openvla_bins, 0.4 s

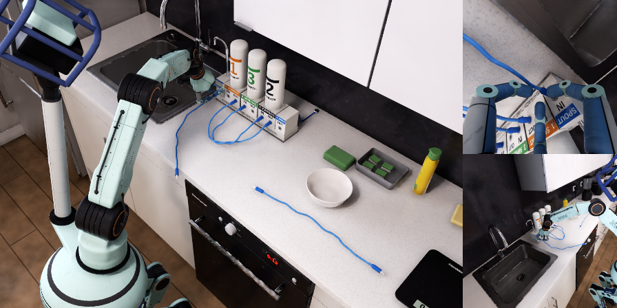R -77 -235 1807, 31 41 86, 53 -82 21, 25, tips 0 -20 132, 18 10 132, -17 10 132. Base. Camera 2080, 0 -71 -71

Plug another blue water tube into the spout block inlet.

123 136 126 115 117 121 46 128 128 128 128 128 128 128 128 128 128 128 128
